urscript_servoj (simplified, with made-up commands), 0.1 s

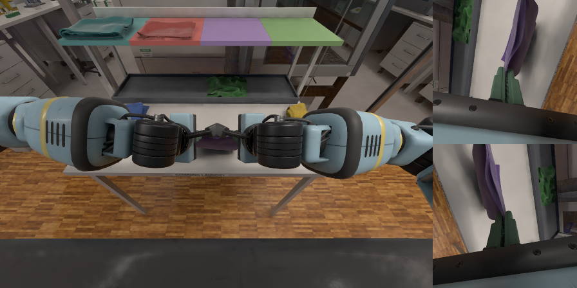R joints 101 33 -84 132 35 -88 1, 479 -61 1000, 70 20 -68, 70 0 72, 2. L joints 113 33 -97 131 39 -80 9, 481 56 997, 69 -21 -69, -70 1 -71, 2. Torso joints 438. Base. Head 0 52. Camera 172 0 1343, 62 0 -78, 0 -100 0
right: servoj([1.7551, 0.5840, -1.4640, 2.3002, 0.6160, -1.5343, 0.0116])
right: rq_move(250)
left: servoj([1.9795, 0.5742, -1.6931, 2.2829, 0.6816, -1.3919, 0.1570])
left: rq_move(249)
set_torso([0.438])
set_base([0.000, 0.000, 0.0000])
set_head([-0.0012, 0.8993])

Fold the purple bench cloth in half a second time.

right: servoj([1.8376, 0.5756, -1.3626, 2.2545, 0.8295, -1.5610, -0.0446])
right: rq_move(255)
left: servoj([2.0656, 0.5838, -1.6014, 2.2340, 0.9070, -1.3836, 0.0683])
left: rq_move(255)
set_head([-0.0005, 0.8976])
